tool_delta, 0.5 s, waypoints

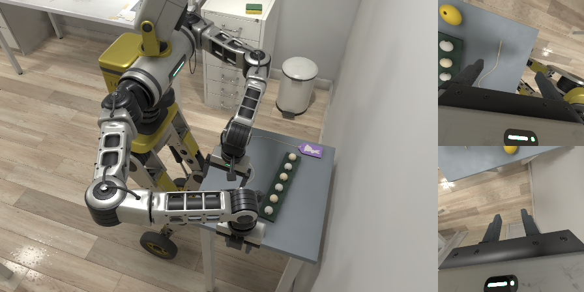R 54 849 361, 0 100 0, 94 0 -34, 42. L 15 885 591, -18 98 -3, -94 -17 29, 110. Base. Camera 1021, 0 77 64, 100 0 0

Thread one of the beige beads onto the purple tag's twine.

R500500500 L499483501518490507500 B500500500
